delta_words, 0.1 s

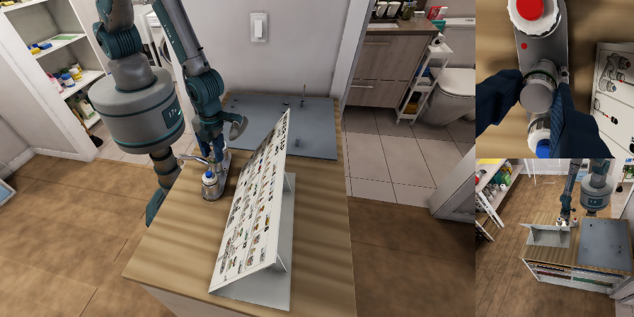R -106 518 539, 0 100 0, 88 0 -48, 35. Base. Camera 615, -6 70 71, 100 8 0

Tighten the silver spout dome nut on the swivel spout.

R right 1 near 2 cw 5 close 8 B500500500
